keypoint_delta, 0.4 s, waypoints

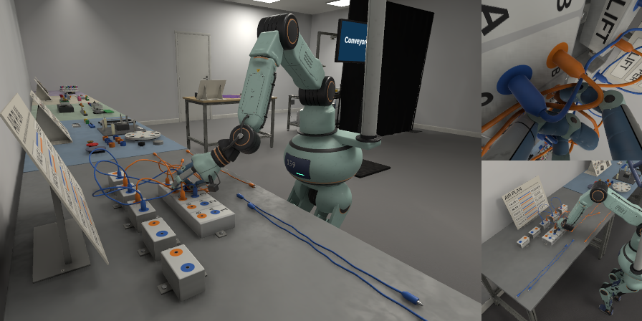R -189 333 799, -81 58 1, -58 -81 1, 18, tips 0 28 102, 10 1 142, -11 4 144. Base. Camera 390, 0 30 95, 100 -1 0

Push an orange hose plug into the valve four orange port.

R498498501498497500503505499t500500500i482497490m518492488
